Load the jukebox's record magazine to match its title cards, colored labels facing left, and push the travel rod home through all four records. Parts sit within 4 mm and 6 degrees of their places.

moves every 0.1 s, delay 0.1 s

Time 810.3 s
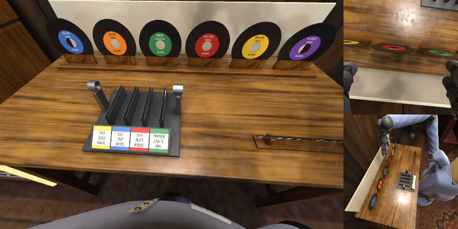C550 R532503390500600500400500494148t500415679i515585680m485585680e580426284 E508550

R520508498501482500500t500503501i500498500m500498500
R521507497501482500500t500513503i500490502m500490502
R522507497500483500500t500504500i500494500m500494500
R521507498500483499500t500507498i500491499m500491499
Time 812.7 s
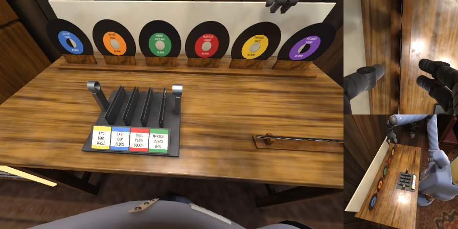C550 R584524387499600500493500400051t500463676i515537678m485537678e618436278 E508550

Rt500508498i500494499m500494499
Rt500501500i500498500m500498500
hold
hold
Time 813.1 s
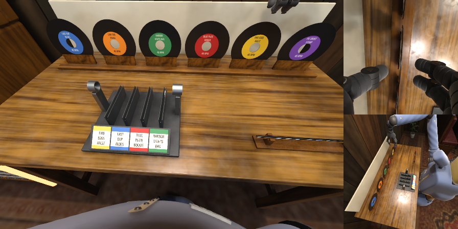C550 R584524386500600500495500400043t500467676i515532678m485532678e618436278 E508550

hold
R498498498
R497497498
hold
hold
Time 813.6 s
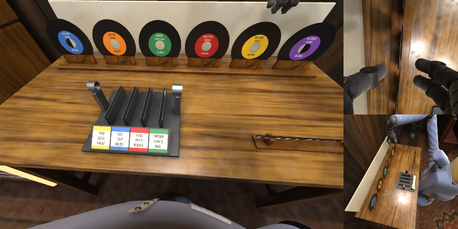C550 R584524386500600500495500400045t500465676i515533678m485533678e618436278 E508550

hold
R499501499t500501500i500499500m500499500
R499504499t500505499i500496499m500496499
R498509500t500503500i500497500m500497500
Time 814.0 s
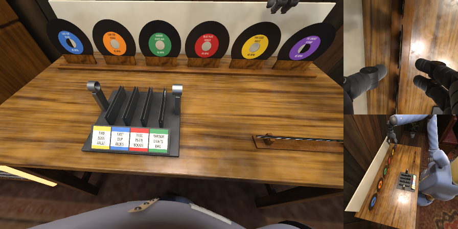C550 R584525386500600500495500400042t500467676i515532678m485532678e619436278 E508550

R498514500t500510497i500492498m500492498
R498518500501500499500t500500501i500500501m500500501
R499520500t500507499i500495499m500495499
R499521499t500499502i500499501m500499501
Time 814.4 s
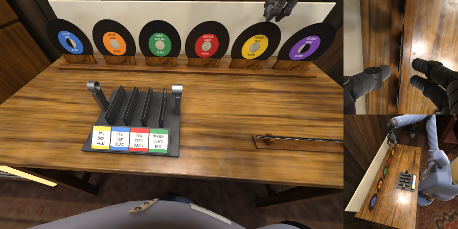C550 R584533387501600500495500400033t500472676i515528678m485528678e623439280 E508550

R499522499t500503500i500497500m500497500
R499519499t500510497i500492498m500492498e516515510
R499515500t500501500i500499500m500499500e518518512
R499511499t500506499i500496499m500496499
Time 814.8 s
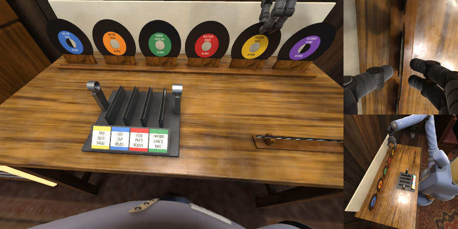C550 R584541387501600501495501400020t500479674i515522677m485522677e629444284 E508550

R499507499t500496502i500501501m500501501
R498502499t500503500i500498500m500498500
Rt500496501i500501501m500501501
hold
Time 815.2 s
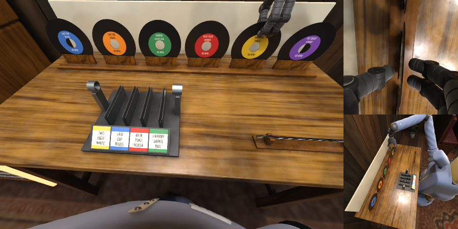C550 R584543387501600501495501400021t500479676i515522677m485522677e630446285 E508550

Rt500497501
Rt500503501i500497501m500497501
Ri500496500m500496500
Rt500505500i500495500m500495500
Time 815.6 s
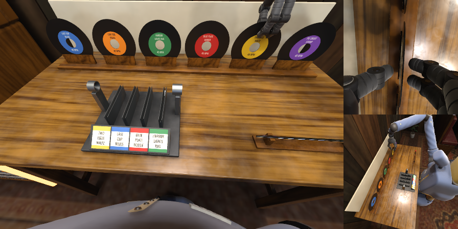C550 R584543387501600501495501400020t500478677i515520678m485520678e630446285 E508550

Rt500505500i500495500m500495500
Rt500505500i500495500m500495500
Rt500505500i500495500m500495500
Rt500505500i500495500m500495500
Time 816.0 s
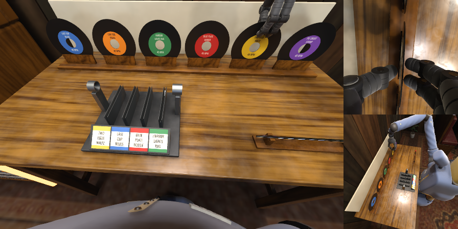C550 R584543387500600501495501400009t500484677i515515678m485515678e630446285 E508550

Rt500505500i500495500m500495500
Rt500505500i500495500m500495500
Rt500505500i500495500m500495500
Rt500505497i500497498m500497498
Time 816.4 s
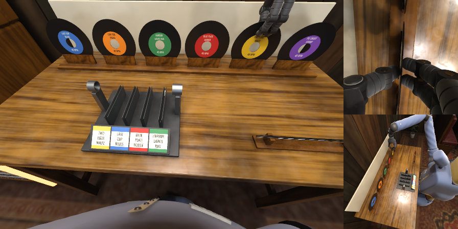C550 R584543387500600501495501400000t500489677i515510679m485510679e630446285 E508550

Rt500510495i500493496m500493496
Rt500514492i500490494m500490494
hold
Rt500513494i500490496m500490496
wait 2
R499496499
R499493499
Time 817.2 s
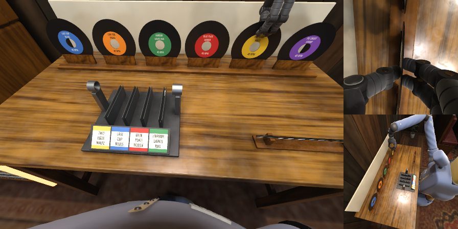C550 R584543387500600500495500400000t500490676i515510677m485510677e630446284 E508550

R499489499
R499485499
R499481499500499500500
R498478499
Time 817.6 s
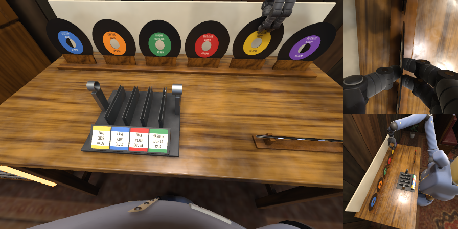C550 R584538387500600500495500400000t500490676i515510677m485510677e628444283 E508550

R498477500499500500500
R499477500
R499480500
R499484499500500500500
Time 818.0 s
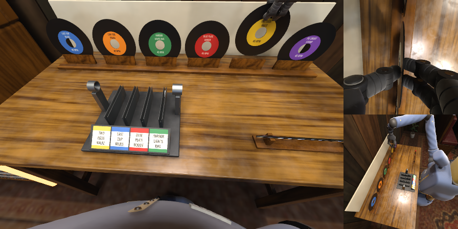C550 R584530387500600500495500400000t500490676i515510677m485510677e625441282 E508550

R499488499
R500491499
R499495499
hold
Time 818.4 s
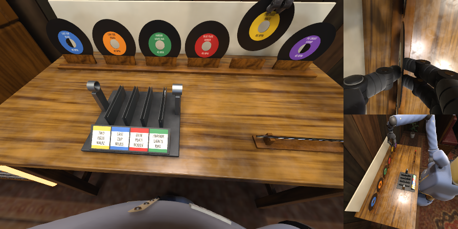C550 R584526387500600500495500400000t500490676i515510677m485510677e623440281 E508550

hold
hold
R497497495500501500500
R495494491500502500500
R491491485499504500500
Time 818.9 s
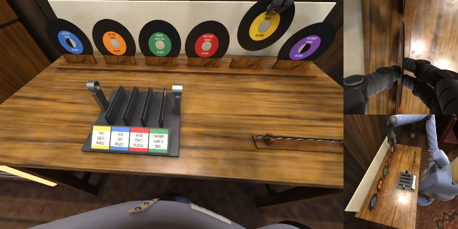C550 R583525385500600500494500400000t500490676i515510677m485510677e623439280 E508550

R488489479498506500500e499495490
R483486474498508500500
R479484471498509500500e495490481
R476485470498510501500e490487478
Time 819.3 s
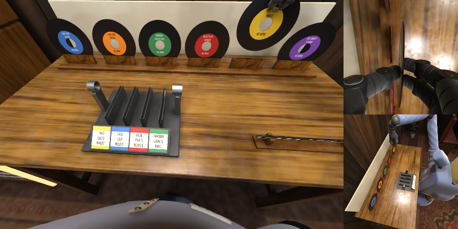C550 R577520375499600498483498401000t500490676i515510677m485510677e622436274 E508550

R474486470498511501500
R472488471499512500500
R471491473499512500500
R468493475499513500500e502499495
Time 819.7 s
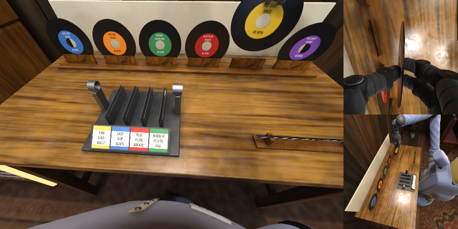C550 R566516364499600497467497406000t500490676i515510677m485510677e621433267 E508550

R466493477499513501500
R463494480499513501500
R463495482499513501500
R462496484499514500500e496500506
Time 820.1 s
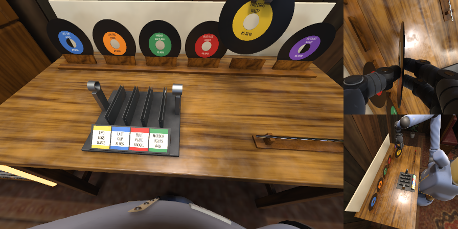C550 R554514356498600497452496412000t500490676i515510677m485510677e621433267 E508550

R461496485500513501500e490495500
R460496486500513501500e487493497
R461495487500513501500
R461496487500513501500
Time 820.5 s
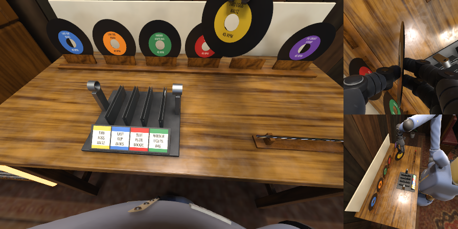C550 R538513350498600497436496423000t500490676i515510677m485510677e616430267 E508550

R461497488500513501500e494501513
R460497488500512501500
R459497488500512501500
R460497489499513501500
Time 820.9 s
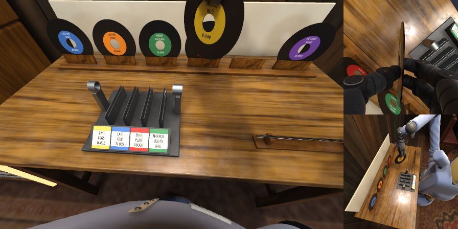C550 R520512344497600498421497438000t500490676i515510677m485510677e610430273 E508550

R460497489499513501500e487501516
R460498489500512501500
R460498487500512501500
R461498487500512501500
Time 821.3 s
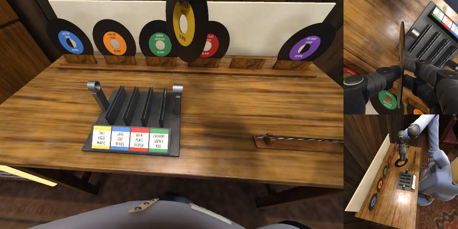C550 R506511341497600498413496452000t500490676i515510677m485510677e604429277 E508550

R461498488500513501500
R461499487500513501500e482501515
R461500487500512501500
R461501487500512501500
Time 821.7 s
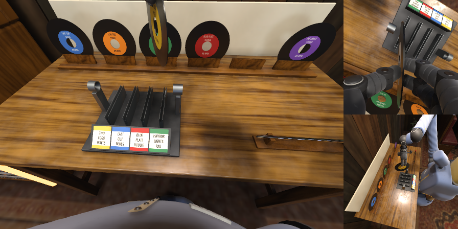C550 R488511335496600499404496471000t500490676i515510677m485510677e594429285 E508550

R461503488500512501500
R460505488499512500500
R461506487499512500500e475503517
R461507487500511501500
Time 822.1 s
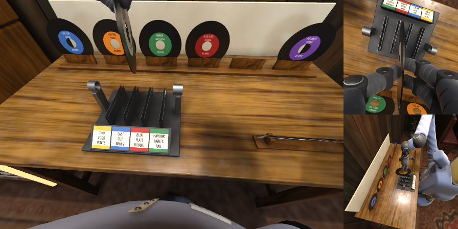C550 R472513330496600499401496488000t500490676i515510677m485510677e583430292 E508550

R463509486500511501500
R467515485500510501500
R472521485500509501500
R481524488500506501500e491511520
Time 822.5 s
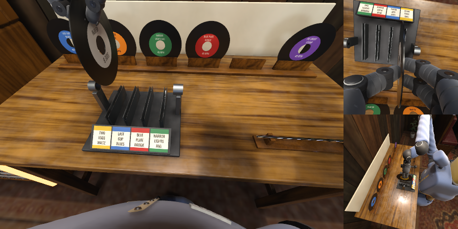C550 R459520324496600500400496503000t500490676i515510677m485510677e574433300 E508550

R490524492500503500500
R496519494
R498513496
R498505498500500501500
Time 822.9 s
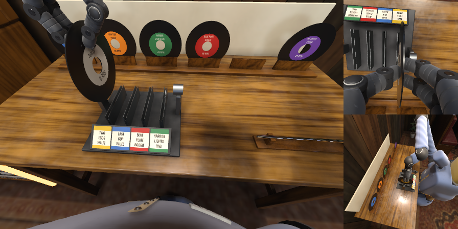C550 R456528322496600500400496506000t500490676i515510677m485510677e572436305 E508550

hold
hold
hold
R500501500
R500502501
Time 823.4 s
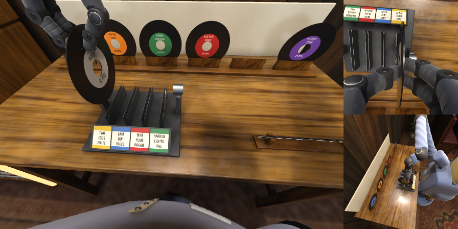C550 R456528322495600500400495506000t500490676i515510677m485510677e572437306 E508550

R501503502
R501504503
R501507502
R501509501500500501500
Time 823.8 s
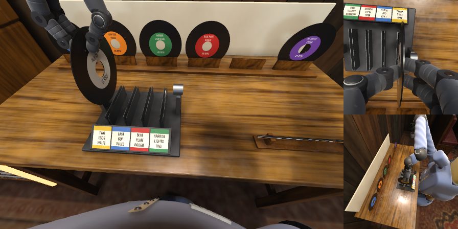C550 R457530323495600500400495506000t500490676i515510677m485510677e573438307 E508550

R500510500
R500510500
R499509499
R499507499
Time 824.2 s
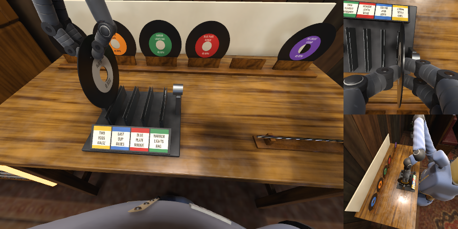C550 R458535323494600500400494506000t500490676i515510677m485510677e574440311 E508550

R499505500
R499503500
hold
hold
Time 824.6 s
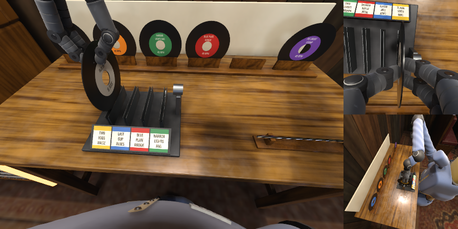C550 R458537323494600500400494506000t500490676i515510677m485510677e574441312 E508550

hold
R499500499
R499502499
R499504498
R499505498
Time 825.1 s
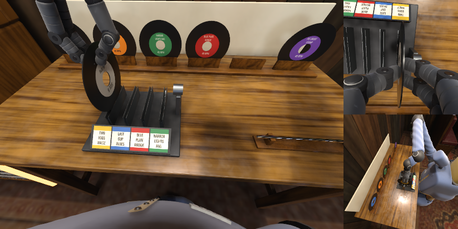C550 R458538323494600500400494506000t500490676i515510677m485510677e574442312 E508550

R499507498500500499500e498501501
R498508498
R498508498
R499507499
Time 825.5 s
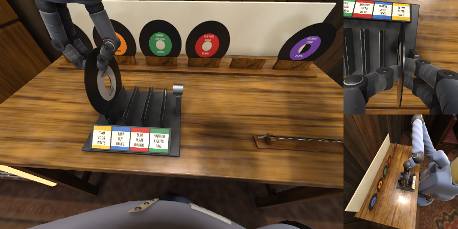C550 R457541323495600500400495506000t500490676i515510677m485510677e573442313 E508550

R500505499
hold
R499500499500499500500
hold
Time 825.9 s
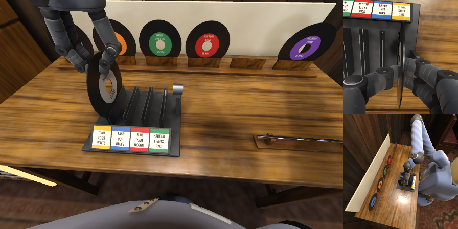C550 R458543323495600500400495505000t500490676i515510677m485510677e573443314 E508550

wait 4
R499500499
hold
hold
hold
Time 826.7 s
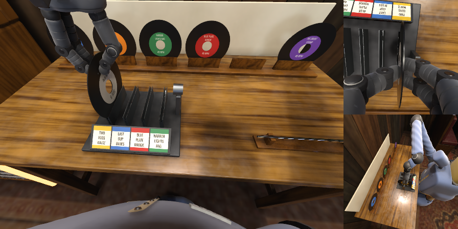C550 R458543323495600500400495505000t500489677i515510678m485510678e573443315 E508550

Rt500506498i500494498m500494498
Rt500500501i500499500m500499500
Rt500499500i500501500m500501500
Rt500498500i500503500m500503500
Rt500497499i500504500m500504500
Rt500491500i500508500m500508500
Rt500488500i500510500m500510500
hold
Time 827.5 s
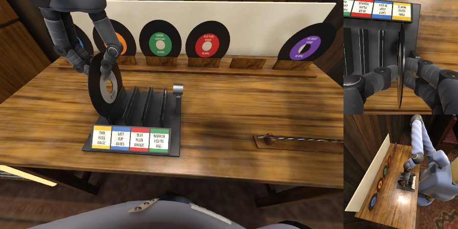C550 R458543323495600500400495505011t500483676i515516678m485516678e573443315 E508550

hold
hold
Rm500501500
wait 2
R499495499
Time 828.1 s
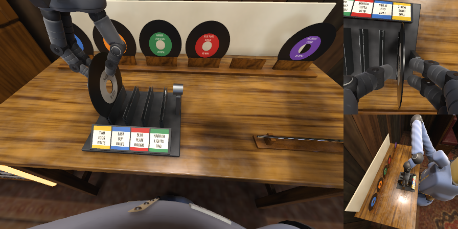C550 R458543323495600500400495505025t500476676i515523678m485523678e573443315 E508550

R499489499
R498481499
R499474500
R501467501500499499500e502485479
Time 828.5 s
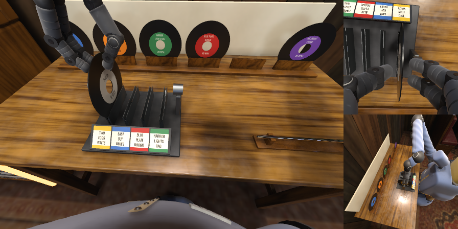C550 R458536323495600500400495505025t500476676i515523678m485523678e574441311 E508550

R504465504500497499500t500499500i500501500m500501500
R513470510500491499500
R522480518501486498500i500501500m500501500
R527486522501483498500i500501500
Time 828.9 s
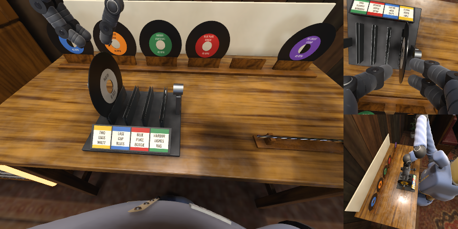C550 R463524327496600500400496493026t500475676i515523678m485524678e577435302 E508550

R527489522501483498500t500499500i500501500m500501500e511489480
R527492521500483498500i500501500
R528493522501482498500t500499500i500501500m500501500
R528495522501482498500t500499500i500501500m500501500
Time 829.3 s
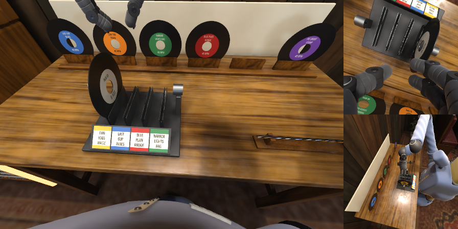C550 R475521337498600499405498468028t500474676i515524678m485524678e583432295 E508550

R528495522501483498500t500499500i500501500m500501500
R528496523501483498500e507494485
R528498523501483499500t500499500i500501500m500501500
R528498522501483499500
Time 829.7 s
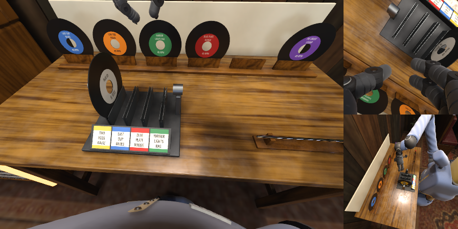C550 R487520347499600500416499445030t500473676i515525678m485525678e587430289 E508550

R529499523501482499500t500499500i500501500m500501500
R529499523501482499500e506496489
R529499523501483499500
R529499523501483499500
